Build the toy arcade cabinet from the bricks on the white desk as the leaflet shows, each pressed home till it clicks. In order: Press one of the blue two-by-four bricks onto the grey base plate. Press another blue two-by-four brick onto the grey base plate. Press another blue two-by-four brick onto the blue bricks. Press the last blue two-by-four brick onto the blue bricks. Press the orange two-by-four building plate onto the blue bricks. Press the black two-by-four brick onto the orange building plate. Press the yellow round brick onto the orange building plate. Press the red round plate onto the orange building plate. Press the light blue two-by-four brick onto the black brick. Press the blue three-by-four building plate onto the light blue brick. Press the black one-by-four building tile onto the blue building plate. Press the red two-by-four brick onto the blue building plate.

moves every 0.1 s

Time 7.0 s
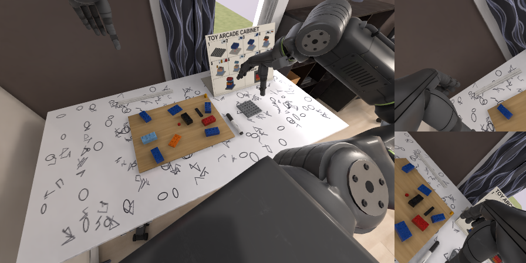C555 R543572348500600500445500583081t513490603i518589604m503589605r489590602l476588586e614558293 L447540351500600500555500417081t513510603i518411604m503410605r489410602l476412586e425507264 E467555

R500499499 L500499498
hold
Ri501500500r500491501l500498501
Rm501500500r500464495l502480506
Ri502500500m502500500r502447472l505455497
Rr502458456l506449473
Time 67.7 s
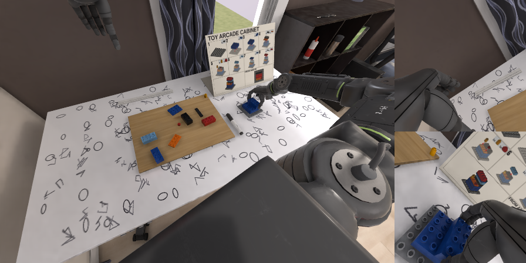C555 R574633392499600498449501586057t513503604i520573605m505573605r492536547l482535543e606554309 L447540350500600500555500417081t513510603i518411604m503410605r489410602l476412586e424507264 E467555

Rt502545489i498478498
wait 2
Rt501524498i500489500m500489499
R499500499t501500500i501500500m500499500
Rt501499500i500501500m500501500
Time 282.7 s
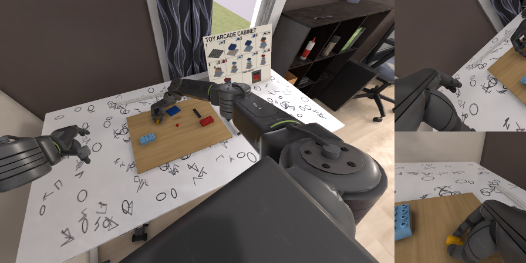C555 R451638365486582444403501526005t512524604i514547606m505536559r491534553l482533547e530578336 L417595305493599516540517410081t512508604i520414605m505413605r491466555l482467550e381536221 E467555

Rt501512497i501488496r500500498
Rm500500497r500500498l500500498
hold
Rt502512497m500500497r500500498l500500498
hold
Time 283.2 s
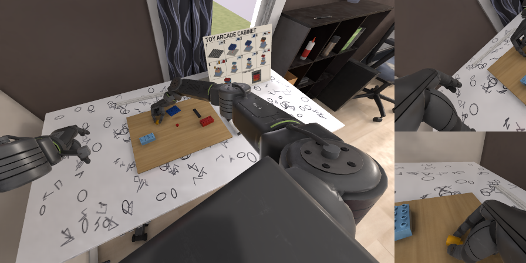C555 R451638365486582444403501526005t512524605i513547606m506537554r492534550l482534545e530578336 L417595305493599516540517410081t512508604i520414605m505413605r491466555l482467550e381536222 E467555

hold
Rm500501499r500501498l500501499
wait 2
R501498499
R501497499
R501495499
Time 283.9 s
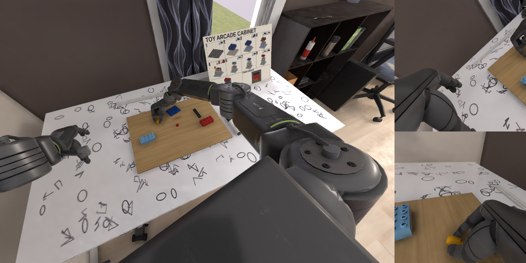C555 R451638365486582444403501526006t513524605i513547606m506538553r492535548l482535543e530578336 L417595305493599516540517410081t512508604i520414605m505413605r491466555l482467550e381536221 E467555

R501494499
R501493498503499500500
R501493498506499500500
R502493498510498500500
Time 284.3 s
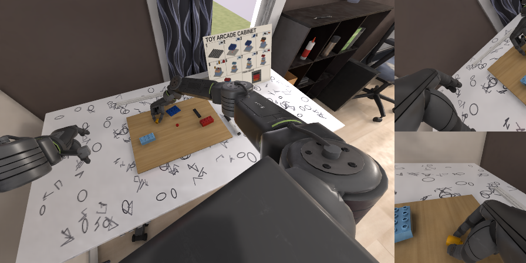C555 R451636365486583447403500526006t513524605i513547606m506538553r492535548l482535543e532577337 L417595305493599516540517410081t512508604i520414605m505413605r491466555l482467550e381536221 E467555

R502494497513498499500
R502494497516497499500
R502496496519496499500
R503497496521496499500
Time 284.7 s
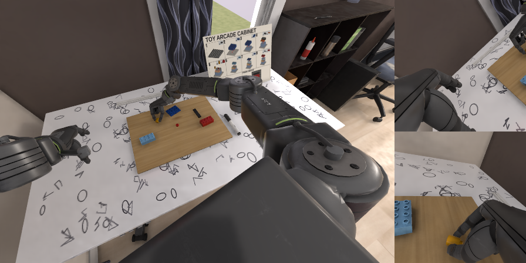C555 R452635365489591461403497522006t513524605i513547606m506538553r492535548l482535543e538574339 L417595305493599516540517410081t512508604i520414605m505413605r491466555l482467550e381536221 E467555

R503497496521496499500e514483505
R502497495521496499500
R501498495521496499500
R501499495521496499500
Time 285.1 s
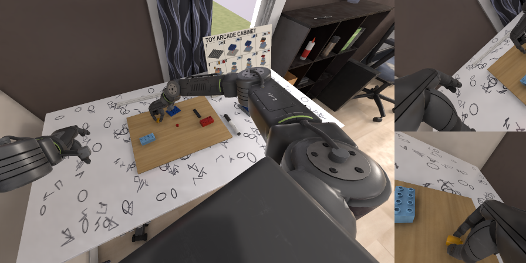C555 R452635365491598485402494517006t513524605i513547606m506538553r492535548l482535543e543568341 L417596305493599516540517410081t512508604i520414605m505413605r491466555l482467550e381536222 E467555

R501499495521496499500
R502499495521496499500
R503499495521496499500
R504499495521496498500
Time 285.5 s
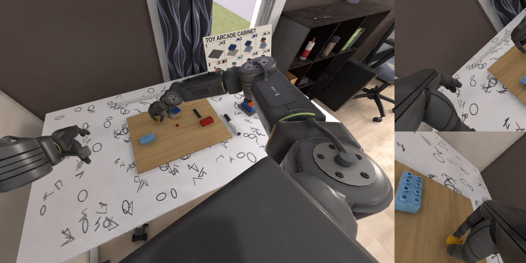C555 R453635365492599509401491511006t513524605i513547606m506538553r492535548l482535543e545562342 L417596305493599516540517410081t512508604i520414605m505413605r491466555l482467550e381536222 E467555

R504499495521496498500
R503499496521496499500
R503500496522496499500
R502500497522496499500
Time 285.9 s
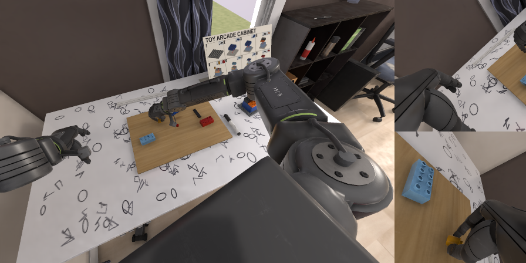C555 R454635364493595531400491504006t513524605i513547606m506538553r492535548l482535543e548564342 L417596305493599516540517410081t512508604i520414605m505413605r491466555l482467550e381536222 E467555

R502500496522496499500
R502500497522496499500e504517496
R502501497522496499500
R502502497522496499500
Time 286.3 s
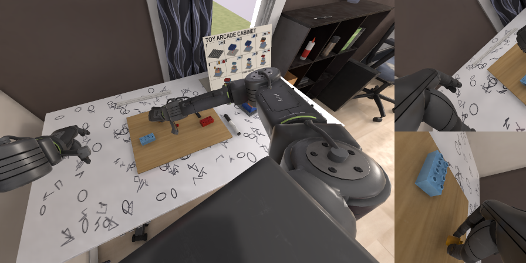C555 R455635364492584554400493497006t513524605i513547606m506538553r492535548l482535543e550570340 L417595305493599516540517410081t512508604i520414605m505413605r491466555l482467550e381536222 E467555

R502503497522496499500
R502505497522496499500
R502505497521496499500
R502504497517497499500
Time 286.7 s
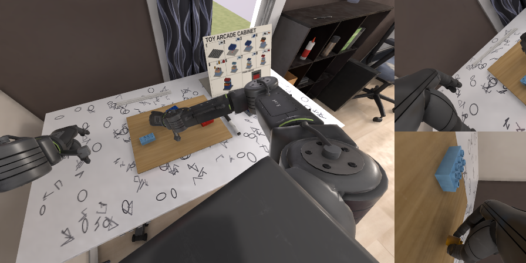C555 R455636364490570570400495492006t513524605i513547606m506538553r492535548l482535543e551576338 L417595305493599516540517410081t512508604i520414605m505413605r491466555l482467550e381536222 E467555

R502503498513498499500
hold
R500500499504499500500
hold
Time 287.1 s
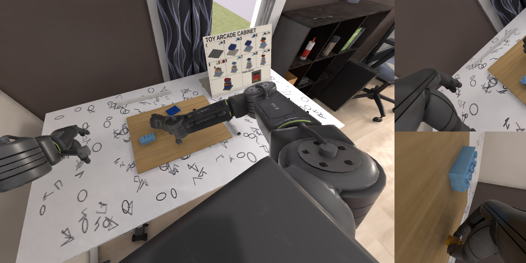C555 R455636364489560579401497489006t513524605i513547606m506538553r492535548l482535543e551579337 L417595305493599516540517410081t512508604i520414605m505413605r491466555l482467550e381536222 E467555

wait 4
R501500500
hold
hold
hold
R500501500
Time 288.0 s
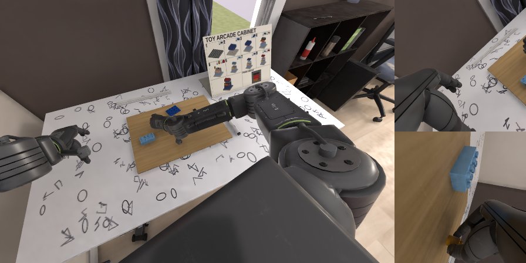C555 R455637364489559580401497488006t513524605i513547606m506538553r492535548l482535543e551579337 L417595305493599516540517410081t512508604i520414605m505413605r491466555l482467550e381536222 E467555

R500502500
R500503500
R500503499
R500502499
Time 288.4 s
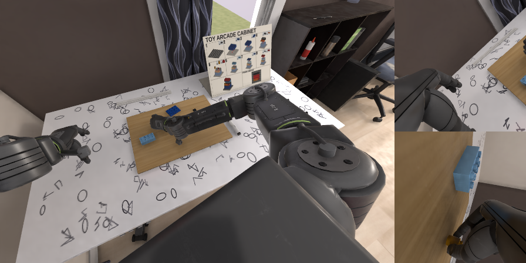C555 R455638364489559580401497488006t513524605i513547606m506538553r492535548l482535543e551579337 L417595305493599516540517410081t512508604i520414605m505413605r491466555l482467550e381536222 E467555

R500502499
hold
hold
hold
hold
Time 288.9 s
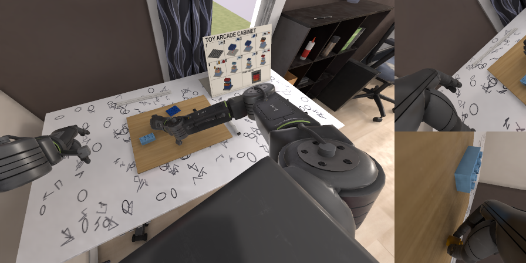C555 R455638364489559580401497488006t512524605i513547606m506538553r492535548l482535543e551580337 L417595305493599516540517410081t512508604i520414605m505413605r491466555l482467550e381536222 E467555

R500499499
hold
hold
hold
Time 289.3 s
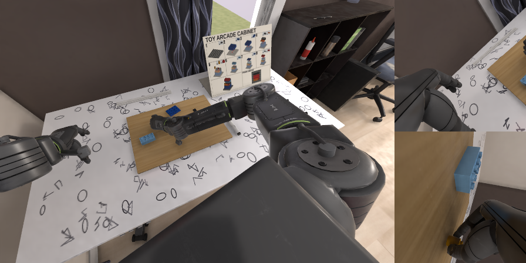C555 R455638364489559580401497488006t512524605i513547606m506538553r492535548l482535543e551580337 L417595305493599516540517410081t512508604i520414605m505413605r491466555l482467550e381536222 E467555

Rt501506499i501494498
Rt499500500i500499500
Rt500499500i500501500
Rt500499500i500502500
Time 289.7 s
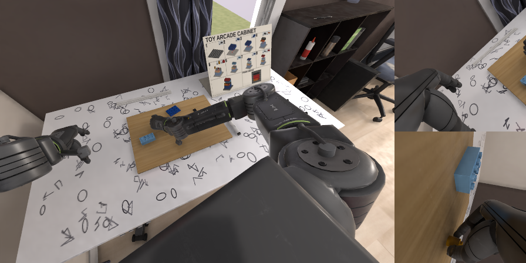C555 R455638364489559580401497488008t512522605i513549606m506538553r492535548l482535543e551580337 L417595305493599516540517410081t512508604i520414605m505413605r491466555l482467550e381536222 E467555

Rt501498500
Rt500498500i499503500
Rt500493499i499511499m500500502r500500502l500500501
Rt500489499i499515499m500499506r500499503l500498504
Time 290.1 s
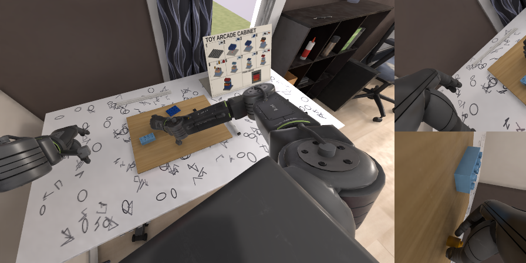C555 R455638364489559580401497488016t512518604i513556606m506537554r492535549l482535544e551580337 L417595305493599516540517410081t512508604i520414605m505413605r491466555l482467550e381536222 E467555

Rt500492500i500512499m500500504l500499503
Rt500498500m500500502r500499505
Rt500502500m500500504r500500504l501499502
Rr500500503l501499503
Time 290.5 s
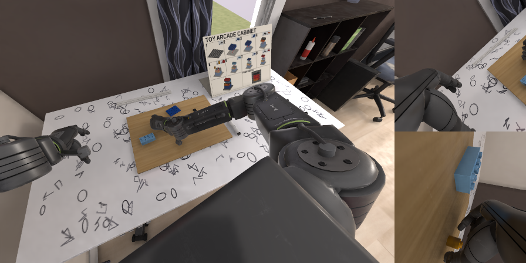C555 R455638364489559580401497488024t512514604i513565605m506537560r492533554l482533548e551580337 L417595305493599516540517410081t512508604i520414605m505413605r491466555l482467550e381536222 E467555

hold
Rm500500502r500500501
Rl500500501
Ri500499500
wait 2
R501499499498502501500
R501498499495503501500
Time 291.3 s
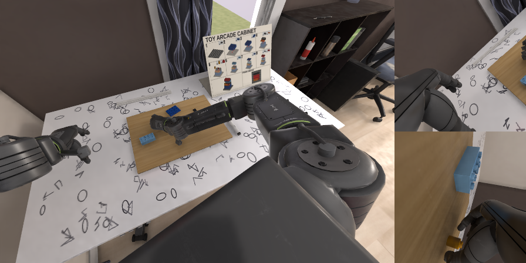C555 R455638364489560579401497489023t512514604i513564605m506537563r492534555l482533550e551580337 L417595305493599516540517410081t512508604i520414605m505413605r491466555l482467550e381536222 E467555

R501497500492505501500
R501496501488506502500
R501496501485508502500e496489505
R501496502483509502500
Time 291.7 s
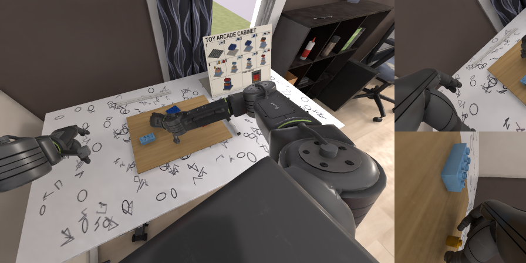C555 R455637364494570571400494497023t512514604i513564605m506537563r492534555l482533550e550578337 L417595305493599516540517410081t512508604i520414605m505413605r491466555l482467550e381536222 E467555

R501495502482510502500
R500495502481510503500
R500495502480510503500
R500496502480510503500
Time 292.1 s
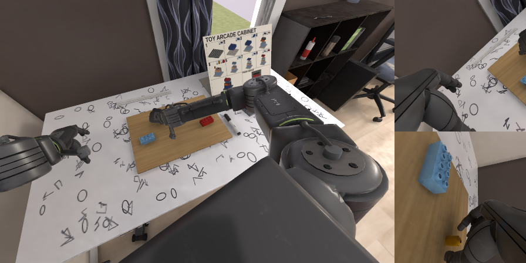C555 R455636364499584554401492510023t512514604i513564605m506537563r492534555l482533550e549574339 L417595305493599516540517410081t512508604i520414605m505413605r491466555l482467550e381536222 E467555

R500497502481510502500
R501498503481511502500
R500498503481510503500
R501498503481510503500
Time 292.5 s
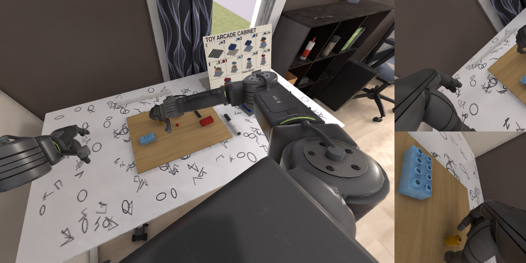C555 R456636365502594534403493524023t512514604i513564605m506537563r492534555l482533550e548572340 L417595305493599516540517410081t512508604i520414605m505413605r491466555l482467550e381536222 E467555

R501498503481510503500
R501499503481510502500
R501500503481510503500
R501500502482510503500
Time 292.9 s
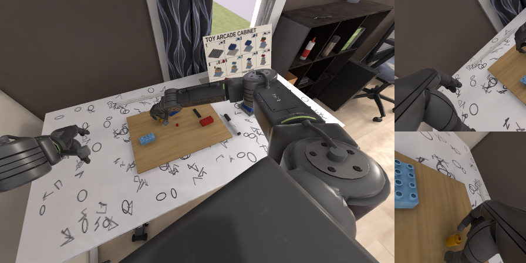C555 R456637365501599512407497536023t512514604i513564605m506537563r492534555l482533550e547570340 L417595305493599516540517410081t512508604i520414605m505413605r491466555l482467550e381536222 E467555

R501500501485508502500
R501500501489506501500
hold
hold
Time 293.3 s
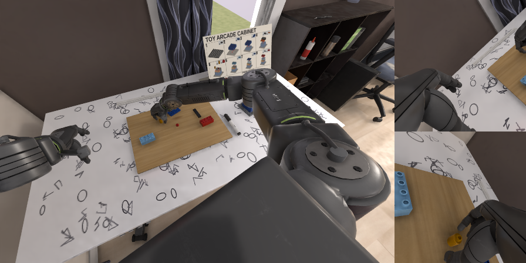C555 R456637365501600500409501542023t512514604i513564605m506537563r492534555l482533550e547570340 L417595305493599516540517410081t512508604i520414605m505413605r491466555l482467550e381536222 E467555

hold
hold
R500500499
R499500500
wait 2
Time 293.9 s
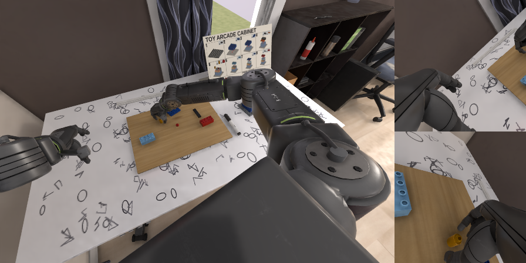C555 R455637366501600500409501542023t512514604i513564605m506537563r492534555l482533550e546570340 L417595305493599516540517410081t512508604i520414605m505413605r491466555l482467550e381536222 E467555

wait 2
Rt500505500i500496500
hold
Ri500496500
Rt500504500i500496500
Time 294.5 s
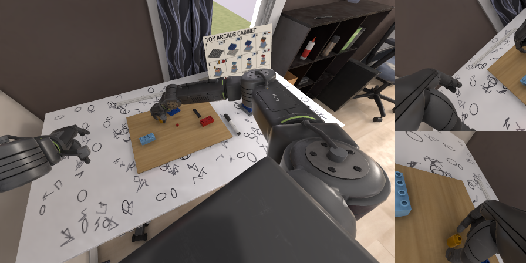C555 R455637366501600500409501542017t513519604i513560605m506537563r492534555l482533550e546570340 L417595305493599516540517410081t512508604i520414605m505413605r491466555l482467550e381536222 E467555

Ri500496500
Rt500504500i500496500
Rt500504500i500496500
Rt500504500i500496500
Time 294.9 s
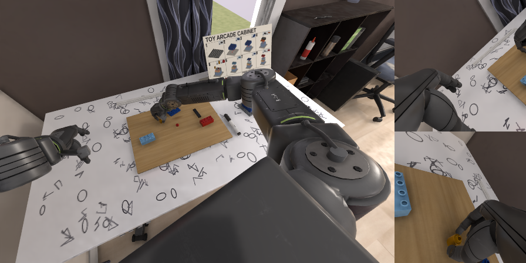C555 R455637366501600500409501542010t513524604i513555605m506537563r492534555l482533550e546570340 L417595305493599516540517410081t512508604i520414605m505413605r491466555l482467550e381536222 E467555

Rt500504500i500496500
Rt500504500i500496500
Rt500504500i500495500
Rt500501499i500498499
Rt500506498i501494498m500500498r500500499l500500499
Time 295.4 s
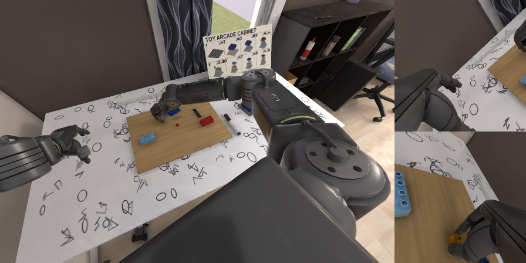C555 R455637366501600500409501542006t513526604i513551605m506537563r492534555l482533550e546570340 L417595305493599516540517410081t512508604i520414605m505413605r491466555l482467550e381536222 E467555

Rt501511496i502490496m500500497r500500497l500500498
Rt501512496i502489496l501500498
Rt501511497m500500497l501500498
Rr500500498l501500498
Rm500500497r500500498l500500498
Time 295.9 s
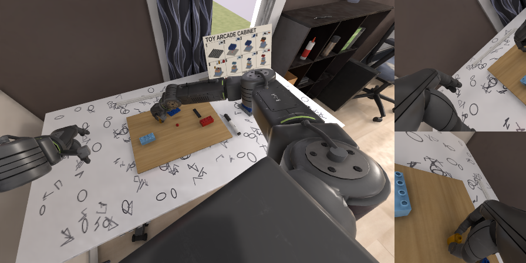C555 R455637366501600500409501542004t513527604i513550605m506537559r492533552l483533547e546570340 L417595305493599516540517410081t512508604i520414605m505413605r491466555l482467550e381536222 E467555

Rr500500498l500500498
hold
Rm500500497r500500498l500500498
hold
hold
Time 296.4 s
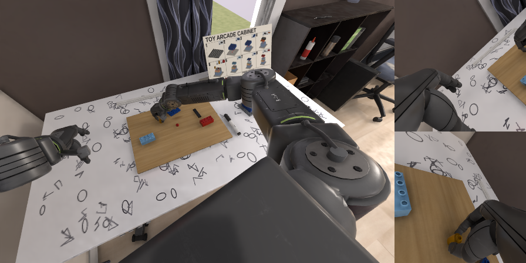C555 R455637366501600500409501542004t513527604i513550605m506537555r492533549l482533544e546570340 L417595305493599516540517410081t512508604i520414605m505413605r491466555l482467550e381536222 E467555

Rt502511497m500501498r500501499l500501499
hold
R500499499
R500496499e498495501
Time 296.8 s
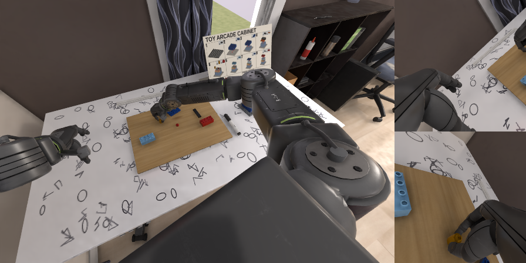C555 R455637366501600500409501542004t513527604i513550605m506538553r492534548l482534543e546570340 L417595305493599516540517410081t512508604i520414605m505413605r491466555l482467550e381536222 E467555

R501491498r499501499l500501499
R503484498
R507479499500501500500
R517477501500503500500
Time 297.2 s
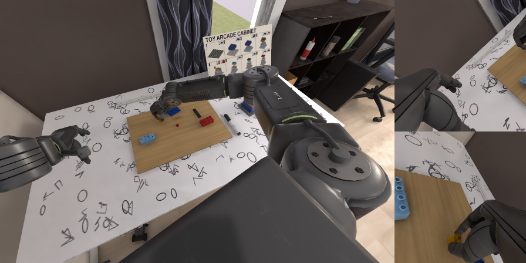C555 R456633365501600500410501543005t513527604i513550605m506538553r491535547l482535543e548567341 L417595305493599516540517410081t512508604i520414605m505413605r491466555l482467550e381536222 E467555

R528478503500505500500
R540484505500511500500
R547491506500516500500
R548495507499520500500
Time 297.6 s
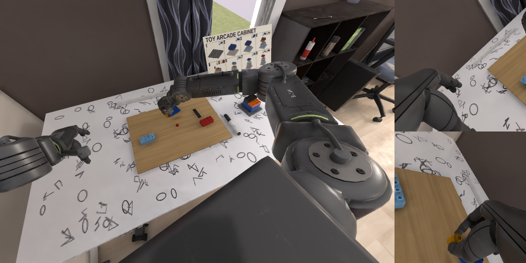C555 R467628367500600500415500552005t513527604i513550605m506538553r491535547l482535543e559564340 L417595305493599516540517410081t512508604i520414605m505413605r491466555l482467550e381536222 E467555

R546497507499522500500
R542497506500523500500
R539497504500523500500
R537497504500523499500e522495492
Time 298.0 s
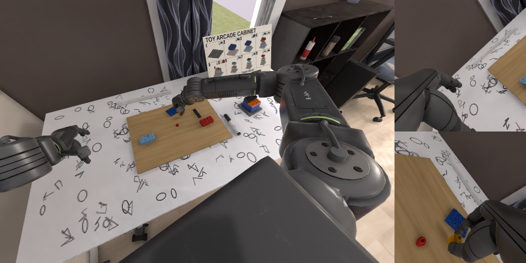C555 R482627369500600500431500572005t513527604i513550605m506538553r491535547l482535543e570564337 L417595305493599516540517410081t512508604i520414605m505413605r491466555l482467550e381536222 E467555

R536497504500523499500
R535497504500523499500
R535498503500523500500
R534497503500523500500
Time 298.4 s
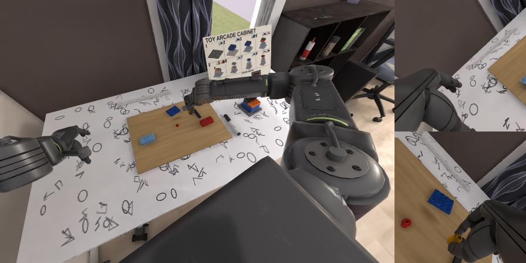C555 R493626371500600499452500588005t513527604i513550605m506538553r491535547l482535543e577563334 L417596305493599516540517410081t512508604i520414605m505413605r491466555l482467550e381536222 E467555

R533497502500523500500
R532497502500523499500
R532498503500523499500
R532497504500523499500
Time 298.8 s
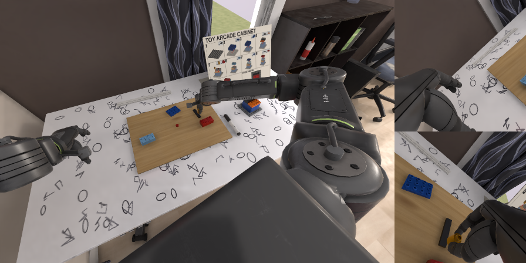C555 R504626372500600499477501597005t513527604i513550605m506538553r491535547l482535543e582562331 L417596305493599516540517410081t512508604i520414605m505413605r491466555l482467550e381536222 E467555

R533497504500523500500
R533498504500523499500
R533498504500523499500
R532498504500523499500
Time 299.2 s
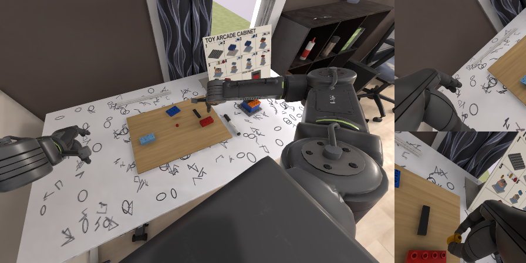C555 R515625374500600499504501600005t513527604i513550605m506538553r491535547l482535543e585561329 L417596305493599516540517410081t512508604i520414605m505413605r491466555l482467550e380536222 E467555

R532497504500523500500
R533498503500523500500
R535499503500523500500e507488497
R537499503500523499500e505481499
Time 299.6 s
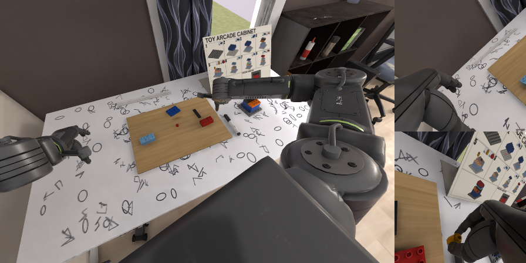C555 R526625375499600499530501595005t513527604i513550605m506538553r491535547l482535543e589560327 L417596305493599516540517410081t512508604i520414605m505413605r491466555l482467550e380536222 E467555

R538498505500523499500e504475501
R540497505500523499500e504476500
R541496505500523499500e505478497 Le500501500
R545495506500523500500e508483494 Le500499500
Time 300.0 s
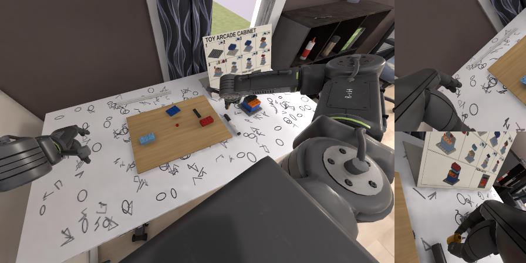C555 R539624377499600499554501584005t513527604i513550605m506538553r491535547l482535543e591552326 L417595305493599516540517410081t512508604i520414605m505413605r491466555l482467550e381536222 E467555

R547495508500521500500
R547496509500516500500
R544497508500510499500
R540497508 L500500499
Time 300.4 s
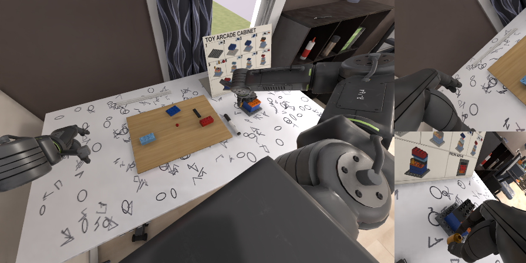C555 R555623381499600499570501571005t513527604i513550605m506538553r491535547l482535543e596550322 L417595305493599516540517410081t512508604i520414605m505413605r491466555l482467550e380536222 E467555

R536496508
R532498507
R527500507
R522502505
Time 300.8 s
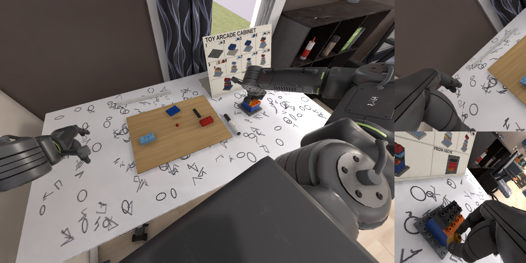C555 R566622384499600499571501570005t513527604i513550605m506538553r491535547l482535543e601552317 L417595305493599516540517410081t512508604i520414605m505413605r491466555l482467550e380536222 E467555

R517504504
R510504501
R504504500
R501503500
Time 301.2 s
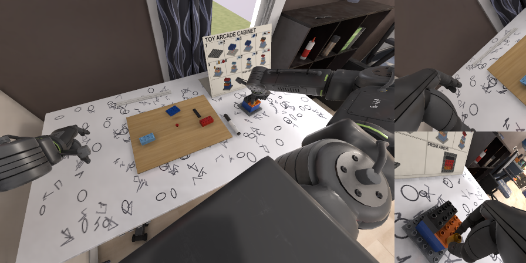C555 R570624385500600499571501571005t513527604i513550605m506538553r491535547l482535543e602552315 L417595305493599516540517410081t512508604i520414605m505413605r491466555l482467550e380536222 E467555

hold
R500500499
hold
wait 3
R499498498
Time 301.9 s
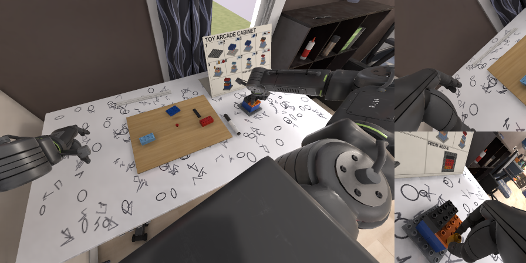C555 R570624385500600500571501571005t513527604i513550605m506538553r491535547l482535543e601552316 L417595305493599516540517410081t512508604i520414605m505413605r491466555l482467550e380536222 E467555

hold
hold
hold
R500500501499500501500
R501501502
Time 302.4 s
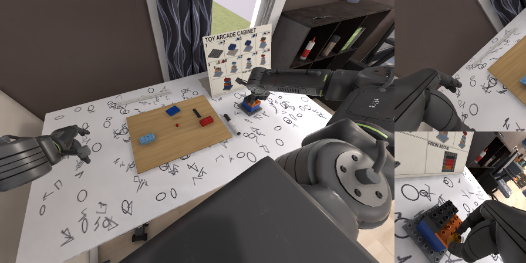C555 R570624385499600499571501570005t513527604i513550605m506538553r491535547l482535543e602552316 L417595305493599516540517410081t512508604i520414605m505413605r491466555l482467550e380536222 E467555

R501502502
R501502502
hold
hold
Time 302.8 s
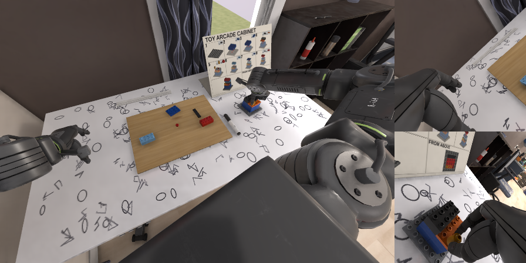C555 R570625386499600498571502571005t513527604i513550605m506538553r491535547l482535543e601552316 L417595305493599516540517410081t512508604i520414605m505413605r491466555l482467550e380536222 E467555

hold
hold
R500500499
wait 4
R500498498
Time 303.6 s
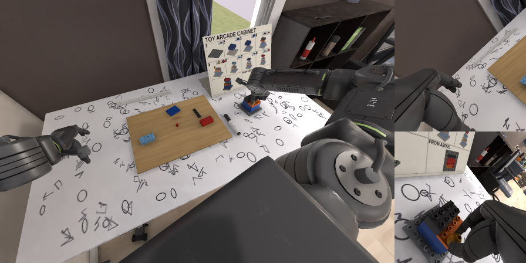C555 R570626386499600499571502571005t513527604i513550605m506538553r491535547l482535543e601552316 L417595305493599516540517410081t512508604i520414605m505413605r491466555l482467550e380536222 E467555

R500498497
Rt500511496i501490497r500501500
hold
hold
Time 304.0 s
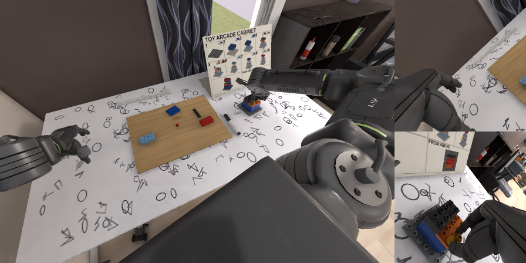C555 R570625385499600499571502571004t513528604i513551605m506538553r491536547l482535543e601552316 L417595305493599516540517410081t512508604i520414605m505413605r491466555l482467550e380536222 E467555

hold
R499500499
R500501499
R500502499
